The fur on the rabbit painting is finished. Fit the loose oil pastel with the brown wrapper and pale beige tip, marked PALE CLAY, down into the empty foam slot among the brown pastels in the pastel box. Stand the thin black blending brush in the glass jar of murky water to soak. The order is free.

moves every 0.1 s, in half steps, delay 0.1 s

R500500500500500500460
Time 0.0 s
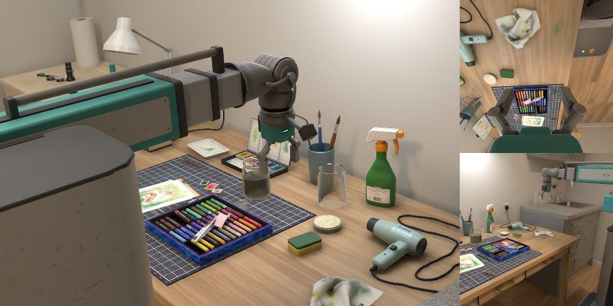C522 R515628537500600500421500439070e495579522

R490500508500504500460
R475500522500508500460
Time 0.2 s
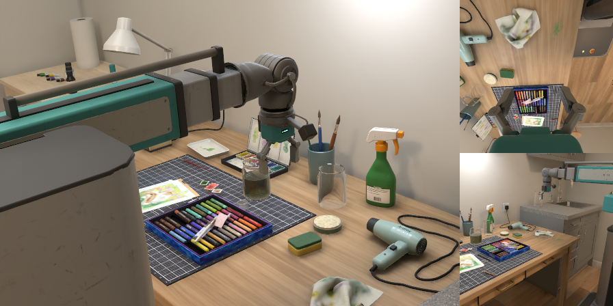C522 R514628538500600500420500440064e495579522

R456500538500514500462
R441500551500520500500
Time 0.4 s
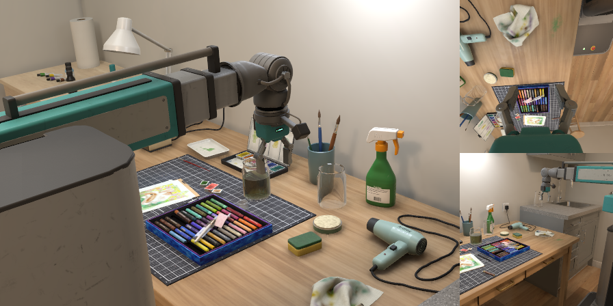C522 R511628541500600500418500443053e493579524

R429500561500524500500
R423500566500526500500
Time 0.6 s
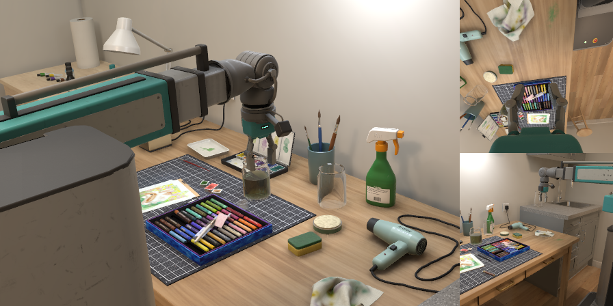C522 R504628547500600500414500450034e488579528

R421500568500526500500
R421500568502526500500
